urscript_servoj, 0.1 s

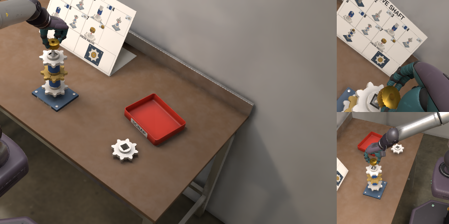R joints -27 6 -7 109 -22 31 35, 506 137 277, 0 0 -100, 100 0 0, 35, tips 16 21 124, 24 71 125, 6 71 125, -10 43 56, -22 42 51. Torso joints 692. Camera -409 -765 1320, 63 28 -73, 54 -83 15
servoj([-0.4685, 0.1071, -0.1263, 1.9087, -0.3814, 0.5462, 0.6146])
rq_move(162)
set_thumb([0.016, 0.021, 0.124])
set_index([0.024, 0.071, 0.125])
set_middle([0.006, 0.071, 0.125])
set_ring([-0.010, 0.043, 0.056])
set_little([-0.022, 0.042, 0.051])
set_torso([0.692])

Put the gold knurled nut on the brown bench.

servoj([-0.4601, 0.0961, -0.1289, 1.9204, -0.3732, 0.5414, 0.5985])
rq_move(201)
set_thumb([0.018, 0.054, 0.113])
set_index([0.022, 0.053, 0.120])
set_middle([0.006, 0.054, 0.119])
set_little([-0.021, 0.041, 0.051])
